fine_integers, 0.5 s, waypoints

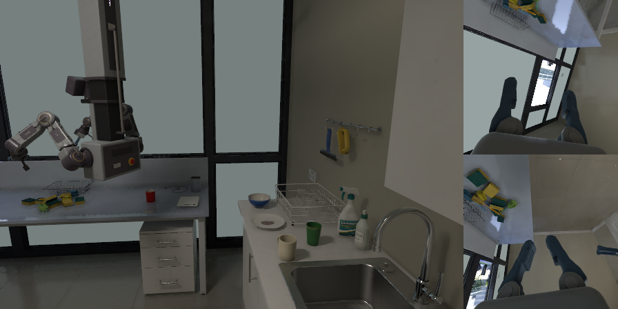R 450 -92 1315, 42 35 -83, -72 70 -7, 17. L 494 248 1278, 85 -40 -34, 42 91 0, 72. Base. Camera -1335 1181 1628, 41 -89 -20, -91 -42 0
45042,-9196,131459,-10241,23603,2208,1743,49449,24816,127826,4184,18849,-2959,7200,0,0,0

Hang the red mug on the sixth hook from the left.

37059,-26091,120436,-7022,26620,2467,7176,49448,24800,127821,4176,18845,-2952,7200,-4,2,2
